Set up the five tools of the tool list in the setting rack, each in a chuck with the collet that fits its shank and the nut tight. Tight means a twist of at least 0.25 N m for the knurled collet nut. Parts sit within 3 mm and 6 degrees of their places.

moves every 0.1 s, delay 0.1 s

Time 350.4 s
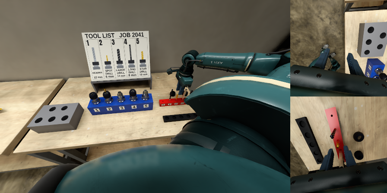C546 R552609364501600500489500599029e604536313 L373572276500600500517500599050e374536204 E460546

R499516500
R500511500
hold
hold
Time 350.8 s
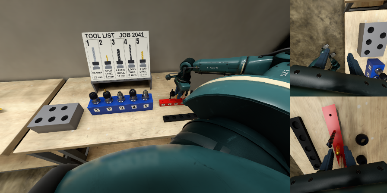C546 R551616364501600501489500599029e604536314 L373572276500600500517500599050e374536203 E460546

hold
R500500500
R500500500500500500489
hold
R500500500500500500476
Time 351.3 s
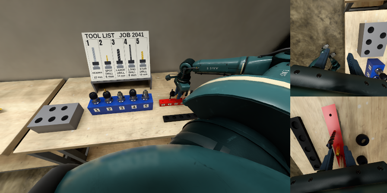C546 R551616364500600501489499599019e604536314 L373572276500600500517500599050e374536204 E460546

hold
hold
R500500500
hold
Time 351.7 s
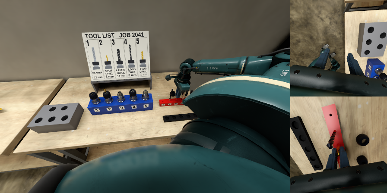C546 R551616364500600501489500599008e604536314 L373572276500600500517500599050e374536204 E460546

hold
R500497500e500494500
R500493500
R500487500
R500482500
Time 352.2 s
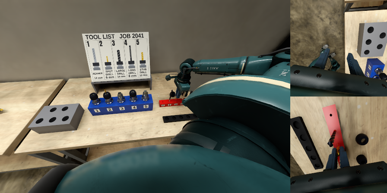C546 R551615364500600501489499599008e604536314 L373573276500600500517500599050e374536203 E460546

R500475500
R499470500
R499464500
R500460500
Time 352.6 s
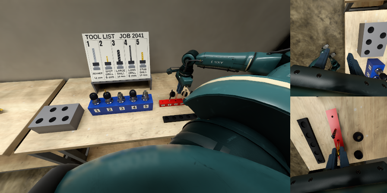C546 R551601364500600501489499599008e605535311 L373573276500600500517500599050e374536203 E460546

R501456500
R500454499
R495456499
R486463498
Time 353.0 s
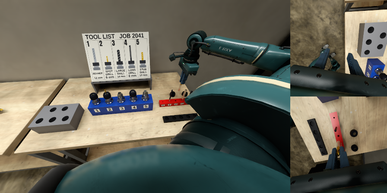C546 R550582363500600501489499599008e606535311 L373573276500600500517500599050e374536203 E460546

R472477497
R460491495
R454499495
R453501496
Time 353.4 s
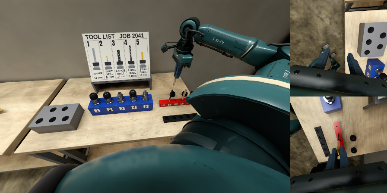C546 R535576361501600501489499599008e598537322 L373573276500600500517500599050e374536203 E460546

R454501496
R454501496e469504528
R455502496
R457503496
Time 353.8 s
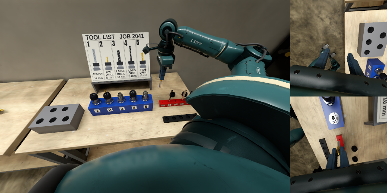C546 R519576358501600501489500599008e590540329 L375573274500600500517500599050e375536201 E460546

R462503496e470503519
R467502497 Le500503501
R475504497e480501511
R483507497
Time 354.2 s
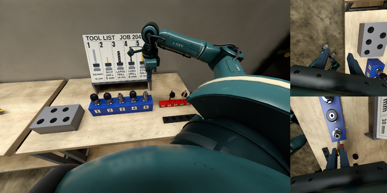C546 R503580356501600501489500599008e574543339 L375575274500600500517500599050e375538201 E460546

R491507499
R497508499
hold
R501501500
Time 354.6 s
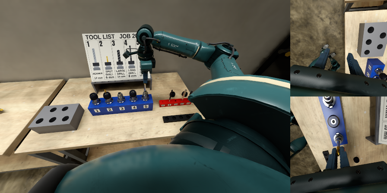C546 R498581358500600501489499599008e571542342 L373573276500600500517500599050e374537203 E460546

hold
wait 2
R501500500
R502501500
R502501501
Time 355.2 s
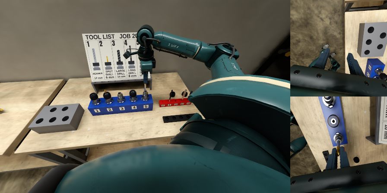C546 R499581358500600501489499599008e571542342 L373573276500600500517500599050e374537203 E460546

hold
hold
R500500500
R500501500
R500502500
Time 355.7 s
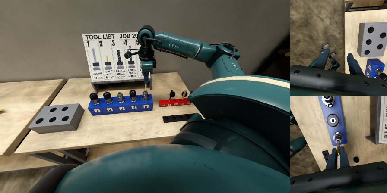C546 R499582358500600501489499599008e572542342 L373573276500600500517500599050e374537203 E460546

R500503500
R500503500
R500504500
R500505500
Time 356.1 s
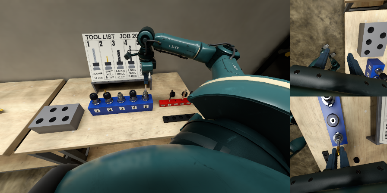C546 R499583358500600501489499599008e572543341 L373573276500600500517500599050e374537203 E460546

R501505501
R501505501
R501505501
R501505501
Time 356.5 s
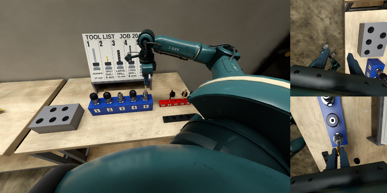C546 R499585358500600500489500599008e572543341 L373573276500600500517500599050e374537203 E460546

R501506501
R501506501
R501506501
R501506501
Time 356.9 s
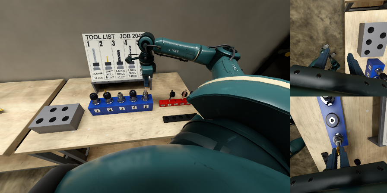C546 R499588358500600500489500599008e573544341 L373573276500600500517500599050e374537203 E460546

R501505501
R501505500
R501506501
R501506501
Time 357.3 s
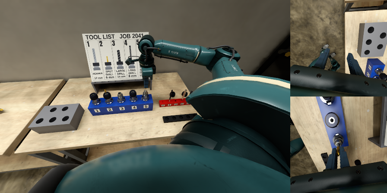C546 R499590358500600500489500599008e573545341 L373573276500600500517500599050e374537203 E460546

R501505501
R501505500
hold
R501502500
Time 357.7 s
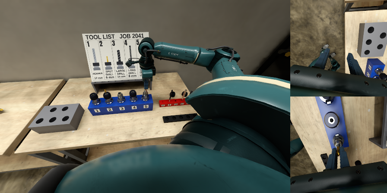C546 R499592358500600500489500599008e573545341 L373573276500600500517500599050e374537203 E460546

hold
hold
R500500500500500500500
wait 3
R500500500500500500520
hold
hold
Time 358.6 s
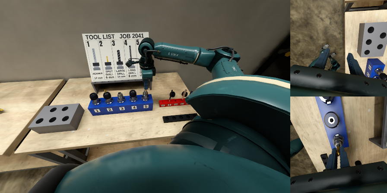C546 R499592358500600500489499599016e573545341 L373573276500600500517500599050e374537203 E460546

hold
hold
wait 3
R500497500
R500493501500500499500
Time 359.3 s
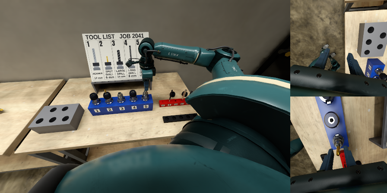C546 R499592358500600500489500599028e573545341 L373573276500600500517500599050e374537203 E460546

R500487500
R502482500500500500505
R509479504
R517481509500500500505
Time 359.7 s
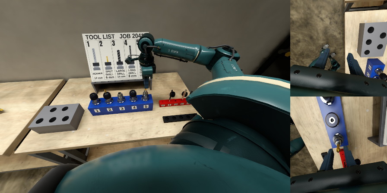C546 R500585358500600501489499599033e574543341 L373573276500600500517500599050e374537203 E460546

R526493514
R534503518500500500504
R539509520
R540509520500500500505
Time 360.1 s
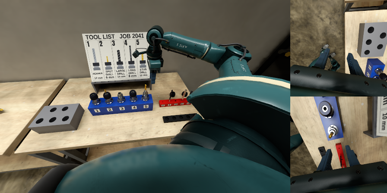C546 R512583365500600500489500599039e583542335 L373573276500600500517500599050e374537203 E460546

R539509521
R539509521500500499504
R540509522
R540509522501500500505
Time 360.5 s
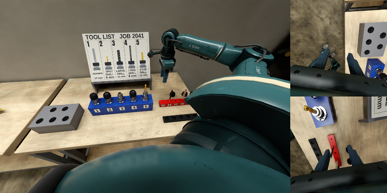C546 R530587374501600500489500599048e592540328 L373573276500600500517500599050e374537203 E460546

R538509521
R537512520500500500503
R532520518
R525530514
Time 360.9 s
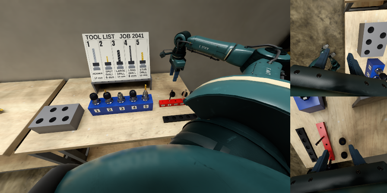C546 R544591382500600501489499599056e595539325 L373573276500600500517500599050e374537203 E460546

R515539508
R505543503
R500546501
R499545501
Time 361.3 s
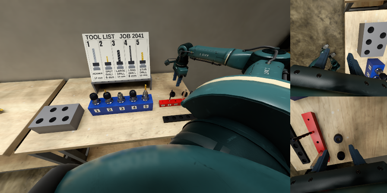C546 R551609386500600500489500599056e595541325 L373573276500600500517500599050e374537203 E460546

R499542501
R499536501
R499529500
R500523499
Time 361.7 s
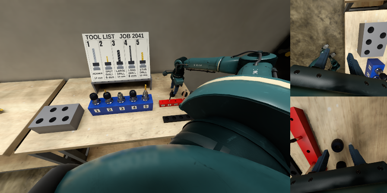C546 R551626386500600500489500599056e591544328 L373573276500600500517500599050e374537203 E460546

R501516499
R501509500
R500505500
hold
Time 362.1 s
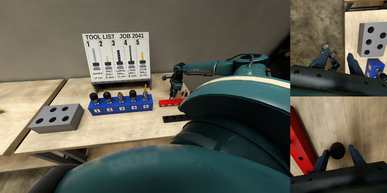C546 R551632386500600501489499599056e591546329 L373573276500600500517500599050e374537203 E460546

hold
hold
R500499498500500500494
R500499497500500500460
R500500498500500500460
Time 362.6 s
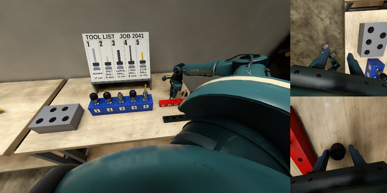C546 R551633386500600501489499599050e591545329 L373573276500600500517500599050e374537203 E460546

R500500500500500500460
R500500500500500500490
R500500500500500500490
R500500500500500500490
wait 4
R500497500
R501493500
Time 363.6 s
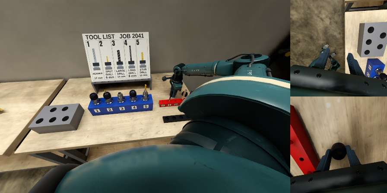C546 R551633385500600501489499599041e591545328 L373573276500600500517500599050e374537203 E460546

R501487500
R500482500
R500475500
R500470500
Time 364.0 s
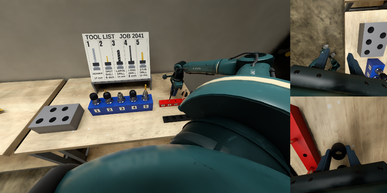C546 R551626385500600501489499599041e593543327 L373573276500600500517500599050e374537203 E460546

R501466500
R501463499
R501458499
R500455499
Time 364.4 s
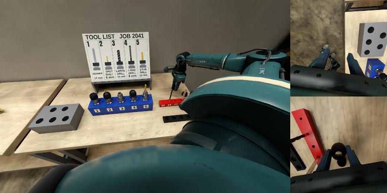C546 R552613385500600501489499599041e595540325 L373573276500600500517500599050e374537203 E460546

R500455500
R498456500
R494458497
R487460493
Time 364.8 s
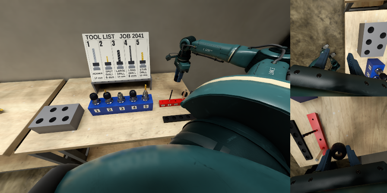C546 R551592385500600501489499599041e597538323 L373573276500600500517500599050e374537203 E460546

R477469487
R468481483
R463490481
R461495480
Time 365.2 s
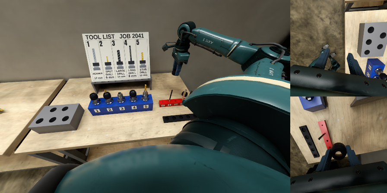C546 R540580379500600501489499599041e593539327 L373573276500600500517500599050e374537203 E460546

R460498479e485502513
R460498479
R460499479e480502516
R459499480 Le500504500
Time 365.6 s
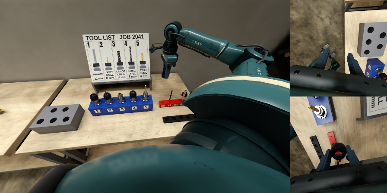C546 R525580368500600501489499599041e588542331 L375574274500600500517500599050e375537201 E460546

R461498481e476502517
R464499482
R468499484500501500500
R473502486
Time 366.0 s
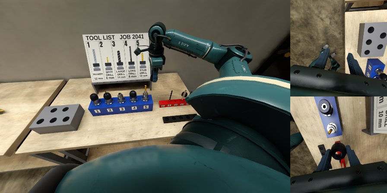C546 R509579360501600501489499599041e577543337 L375574274500600500517500599050e375537201 E460546

R480505490
R487508493
R494509496
R499508499
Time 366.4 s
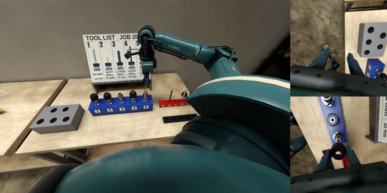C546 R501582356501600501490500599041e573545340 L375574274500600500517500599050e375538201 E460546

hold
hold
R500500500
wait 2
R500501500
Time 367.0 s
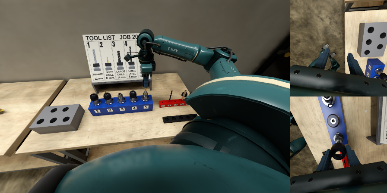C546 R501584356501600501490500599041e573545339 L375574274500600500517500599050e375538201 E460546

R499503500
R499505500
R500507501
R500511501
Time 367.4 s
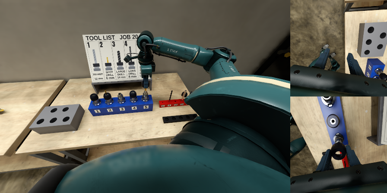C546 R501586356501600501490500599041e573546339 L375574274500600500517500599050e375538201 E460546

R500514500
R500516500
R500516500
R500516500
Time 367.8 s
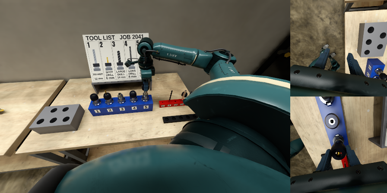C546 R500592356501600501490500599041e574547339 L375574274500600500517500599050e375538201 E460546

R500514500
R500511500
R500510500
R500507500
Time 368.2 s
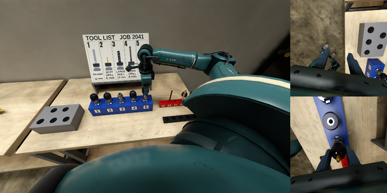C546 R501598356501600500490500599041e574549339 L375574274500600500517500599050e375538201 E460546

R500504500
hold
hold
R500500500
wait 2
R500500499
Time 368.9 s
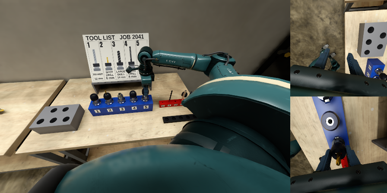C546 R501600356501600501490499599041e574549338 L375574274500600500517500599050e375538201 E460546

hold
R500501500
R500502500
hold
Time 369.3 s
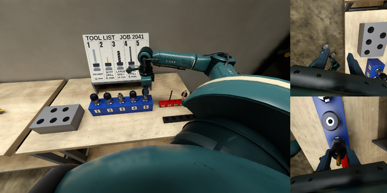C546 R501600356501600501490500599041e574550338 L375574274500600500517500599050e375538202 E460546

R500501500
R500502500
R501502500
R500502500
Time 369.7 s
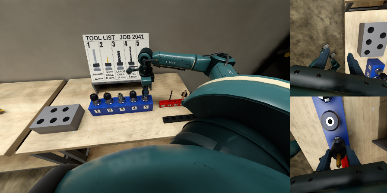C546 R501601356501600500490500599041e574550338 L375574274500600500517500599050e375538202 E460546

R500502500
R500503500
R500502500
R500499500
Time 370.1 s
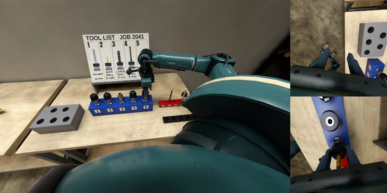C546 R501602356501600501490499599041e574550338 L375575274500600500517500599050e375538201 E460546

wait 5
R500500500500501500500
R500501500500510500500
R500502500500522500500
R500503501500534500500
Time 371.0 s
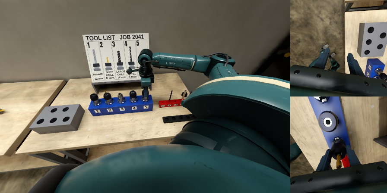C546 R501602356501600501506499600041e574550338 L375574274500600500517500599050e375538202 E460546

R500503501500543500500
R500503501500546500500
R500502501500547500500
R500502501500547500500
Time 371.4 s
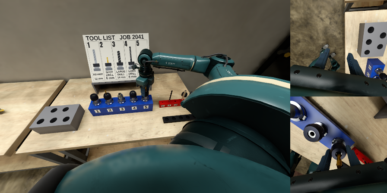C546 R502602356501600500566499575041e574551338 L375575274500600500517500599050e375538202 E460546

R500502501500547500500
R501502501500548500500
R501502501500548500500
R501502501500548500500
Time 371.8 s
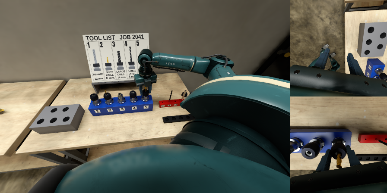C546 R502602355501600499599499516041e574552338 L375575274500600500517500599050e375538202 E460546

R501502501500548500500
R501502501500547500500
R501502501500548500500
R501502501500548500500
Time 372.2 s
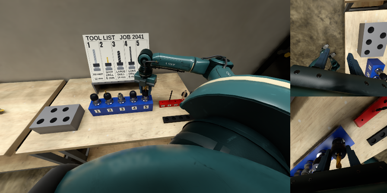C546 R502602354500600499585499448041e574553338 L375574274500600500517500599050e375538202 E460546

R501502500500547500500
R501502500500547500500
R501502500500542500500
R501502500500534500500
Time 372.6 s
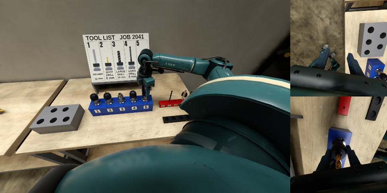C546 R502602353499600499534499406041e574554338 L375574274500600500517500599050e375538202 E460546

R501502500500521500500
R501502500500509500500
hold
hold
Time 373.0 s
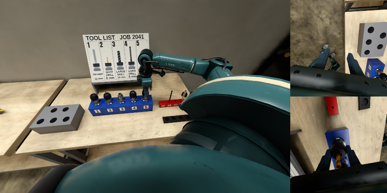C546 R501602353499600499516499401041e574554338 L375574274500600500517500599050e375538202 E460546

R500500500
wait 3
R500500500500500500514
R500500500500500500508
hold
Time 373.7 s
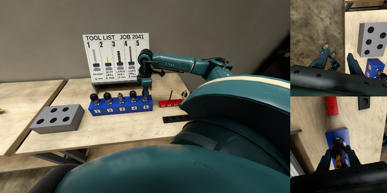C546 R501602353500600499516499401049e574554338 L375574274500600500517500599050e375538201 E460546

hold
R500500500500499500500
R501501500500490500500
R501502500500478500500
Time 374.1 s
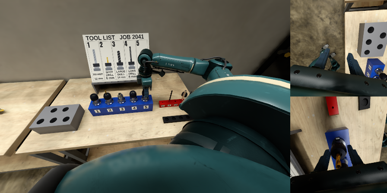C546 R501602353499600499522499402049e574554338 L375574274500600500517500599050e375538202 E460546

R501502500500464500500
R501501500501453500500
R500500500501447500500
R500500500500445500500
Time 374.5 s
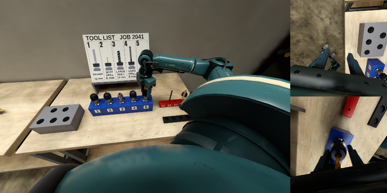C546 R502603353500600500576500435049e574554338 L375574274500600500517500599050e375538201 E460546

R500500500500445500500
R500500500500445500500
R500500500500446500500
R500500500500446500500
